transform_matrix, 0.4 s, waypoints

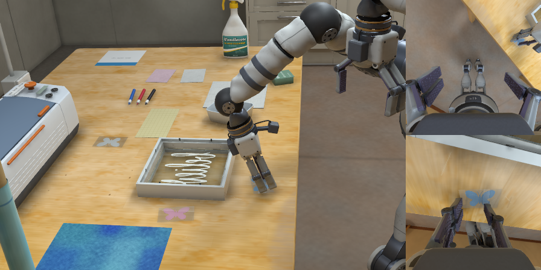R 400 -249 26, -26 23 -94, -57 -82 -4, 46. L 343 -1 308, 0 0 -100, 0 -100 0, 120. Camera 1111 598 773, -47 -74 -48, -82 57 -8
right matrix: 0.778 -0.572 -0.260 0.400 -0.527 -0.820 0.226 -0.249 -0.343 -0.039 -0.939 0.026; gripper: 0.046
left matrix: 1.000 -0.001 0.001 0.343 -0.001 -1.000 -0.002 -0.001 0.001 0.002 -1.000 0.308; gripper: 0.120

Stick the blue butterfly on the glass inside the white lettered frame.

right matrix: 0.755 -0.544 -0.367 0.401 -0.460 -0.838 0.295 -0.244 -0.468 -0.054 -0.882 0.029
left matrix: 1.000 -0.001 0.000 0.343 -0.001 -1.000 -0.002 -0.001 0.000 0.002 -1.000 0.308
